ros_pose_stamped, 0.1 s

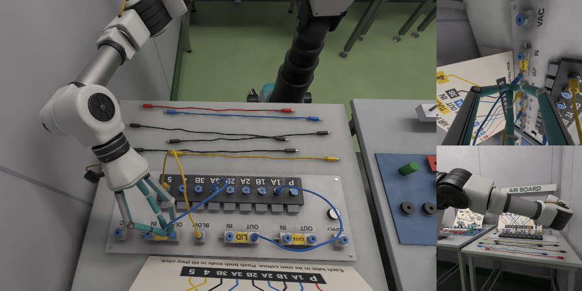R 702 -506 108, 59 31 -75, -73 60 -33, 0, tips 0 -4 200, 2 4 200, -6 5 201. Base. Camera 762 -381 654, -43 0 -90, 3 100 -1
pose: {position: {x: 0.7018, y: -0.5061, z: 0.1080}, orientation: {x: -0.450, y: 0.820, z: -0.005, w: 0.354}}
gripper: {position: 0.0000}
thumb: {thumb_x: 0.0000, thumb_y: -0.0036, thumb_z: 0.2003}
index: {index_x: 0.0020, index_y: 0.0044, index_z: 0.1996}
middle: {middle_x: -0.0056, middle_y: 0.0054, middle_z: 0.2009}
base: {forward: 0.0000, left: 0.0000, turn_left: 0.000}

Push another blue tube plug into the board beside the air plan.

pose: {position: {x: 0.7018, y: -0.5054, z: 0.1052}, orientation: {x: -0.450, y: 0.820, z: -0.005, w: 0.355}}
gripper: {position: 0.0067}
thumb: {thumb_x: 0.0000, thumb_y: 0.0094, thumb_z: 0.1953}
index: {index_x: -0.0081, index_y: -0.0047, index_z: 0.1946}
middle: {middle_x: 0.0086, middle_y: -0.0056, middle_z: 0.1939}
